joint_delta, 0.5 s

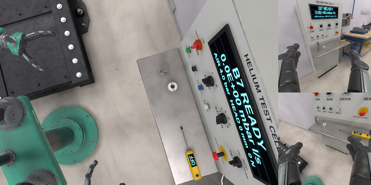R joints 43 -7 19 36 32 11 8, 470 -256 1168, 79 37 -48, 38 -92 -8, 120, tips 0 -69 146, 12 68 147, -12 68 147. L joints 60 2 25 36 40 19 -45, 462 299 1171, 75 -66 -7, -66 -74 -13, 126, tips 0 75 145, 12 -74 147, -12 -74 147. Camera 696 -81 2007, 3 7 -100, 90 -44 0

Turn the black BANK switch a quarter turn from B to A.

R261523545497551393550467t500514500i500478499m500478499
